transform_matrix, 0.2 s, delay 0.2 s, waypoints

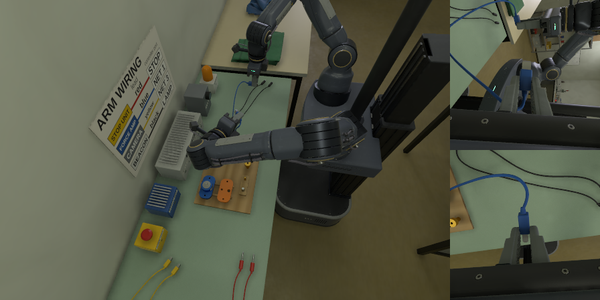R 404 -28 239, 3 1 -100, -8 -100 -1, 13. L 417 242 324, -29 -90 -31, -32 -22 92, 15. Base. Camera 290 758 982, 19 -49 -85, -97 -22 -8
right matrix: 0.996 -0.077 0.035 0.404 -0.077 -0.997 0.009 -0.028 0.034 -0.012 -0.999 0.239; gripper: 0.013
left matrix: 0.902 -0.316 -0.294 0.417 -0.370 -0.218 -0.903 0.242 0.221 0.923 -0.314 0.324; gripper: 0.015
base: 0.000 0.000 0.000

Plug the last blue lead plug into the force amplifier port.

right matrix: 0.996 -0.083 0.037 0.423 -0.084 -0.996 0.012 0.000 0.036 -0.015 -0.999 0.302; gripper: 0.000
left matrix: 0.902 -0.318 -0.293 0.417 -0.370 -0.219 -0.903 0.241 0.223 0.923 -0.315 0.324; gripper: 0.000
